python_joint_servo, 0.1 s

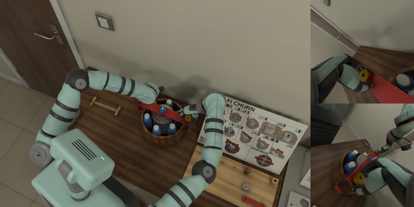R joints 92 35 -55 48 152 -114 -40, 594 -88 207, 0 1 -100, -38 92 1, 37, tips 13 15 105, 17 64 106, 3 64 106. L joints 134 36 -128 89 142 -101 173, 536 163 205, 0 -1 -100, -13 -99 1, 36, tips 12 -15 104, 18 -63 106, 3 -64 106. Torso joints 214. Base. Camera 64 -359 1352, 38 33 -86, 62 -79 -4
right.servo_j([1.601, 0.604, -0.956, 0.831, 2.651, -1.997, -0.702])
right.gripper.move(0.037)
right.move_thumb(0.013, 0.015, 0.105)
right.move_index(0.017, 0.064, 0.106)
right.move_middle(0.003, 0.064, 0.106)
left.servo_j([2.347, 0.637, -2.229, 1.559, 2.485, -1.761, 3.016])
left.gripper.move(0.036)
left.move_thumb(0.012, -0.015, 0.104)
left.move_index(0.018, -0.063, 0.106)
left.move_middle(0.003, -0.064, 0.106)
torso.move(0.214)
base.move(0.000, 0.000, 0.000)

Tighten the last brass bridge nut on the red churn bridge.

right.servo_j([1.600, 0.575, -0.915, 0.798, 2.647, -2.065, -0.698])
left.servo_j([2.366, 0.613, -2.262, 1.537, 2.529, -1.759, 3.027])
left.move_middle(0.003, -0.064, 0.105)
